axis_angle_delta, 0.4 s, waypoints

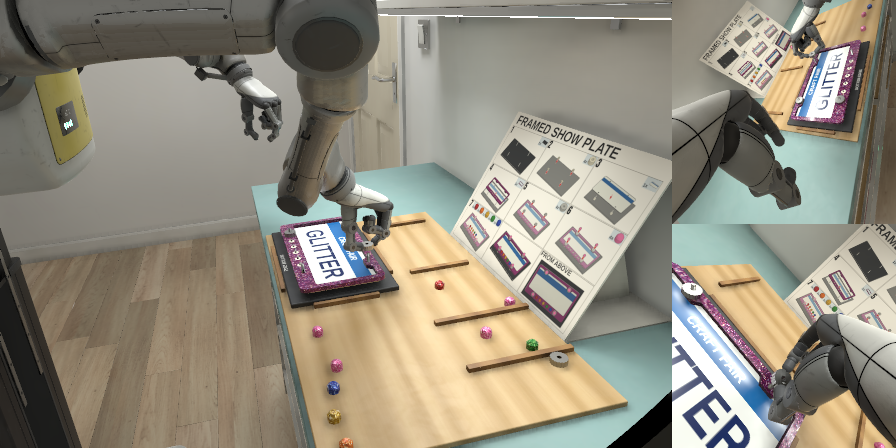R 579 4 72, 1 0 -100, 94 35 1, 9, tips 17 34 122, 18 70 123, 7 49 68, -11 46 61. L 431 387 211, 0 0 -100, -71 71 0, 18, tips 16 -27 122, 17 -75 124, 7 -47 80, -11 -43 72. Base. Camera 364 -862 500, 17 91 -39, 98 -21 -7

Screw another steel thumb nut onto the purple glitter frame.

right position: 0.0 0.0 -1.0; gripper: 0.0; thumb: 0.0 0.6 -0.1; index: 0.1 -0.6 -0.2; middle: 0.0 0.0 0.0; ring: 0.0 0.0 0.0
left position: 0.0 0.0 0.0; gripper: 1.8; thumb: 0.0 0.0 0.0; index: -0.1 0.0 0.0; middle: 0.0 0.0 0.1; ring: 0.0 0.0 0.0
base: 0.0 0.0 0.0
